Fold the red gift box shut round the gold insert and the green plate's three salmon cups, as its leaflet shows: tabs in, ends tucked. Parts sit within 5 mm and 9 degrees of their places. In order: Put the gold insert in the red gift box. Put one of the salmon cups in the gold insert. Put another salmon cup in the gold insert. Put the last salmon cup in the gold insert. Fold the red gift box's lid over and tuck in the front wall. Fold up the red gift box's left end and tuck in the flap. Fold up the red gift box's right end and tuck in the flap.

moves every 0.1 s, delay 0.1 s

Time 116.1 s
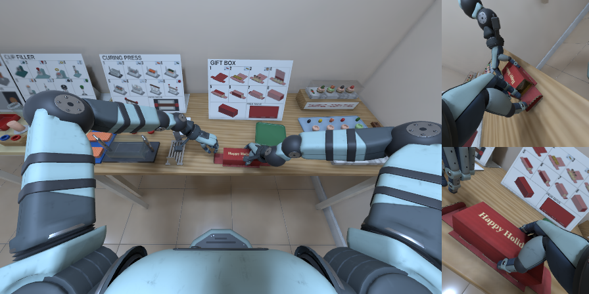C555 R529644339468595500503501600059t512505604i518578607m504575605r489575603e598559293 L491636341514599499401514507004t513474605i514449605m505464563r492467554e425548302 E500554

Lt500531500i503516494m499496510
Lt501527500i501515493m500496510
Lt500519499i499509494m500495510
Lt500511497m500493509
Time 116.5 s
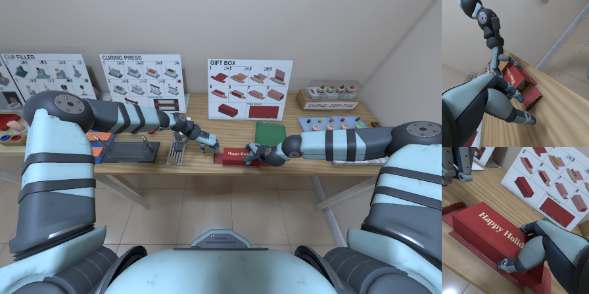C555 R529644339468595500503501600059t512505604i518578607m504575605r489575603e598559293 L491636341514599499401514507027t513504605i517467597m505462574r492469550e425548302 E500554

Li500503496m499492509
Lt500504499i500502496m500491509
Li500502496m500494507
Li500502496m500496506
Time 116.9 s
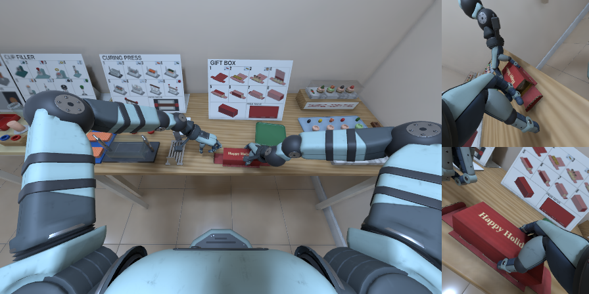C555 R529644339468595500503501600059t512505604i518578607m504575605r489575603e598559293 L491636341514599499401514507037t513511603i516471592m504452586r492469550e425548302 E500554

Li500502495m500497505
Li500502495m500498505
Rt503545488i500486501m500484499 L499499498500498500500i500502495m500498505
L499500497498487500500i500502495m500498505
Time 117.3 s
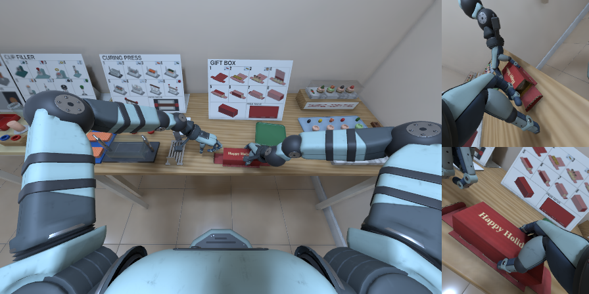C555 R529644339468595500503501600059t512505604i518578607m504575605r489575603e598559293 L491636341514599499401514506037t513511603i516474585m504448593r492469550e424548302 E500554

L498500495496475500500i500501495m500497505
L497500494495469500500i500501495m500497504
L497500494495467499500i500500495m500496504
L498501494495467499500i500500495m499496504
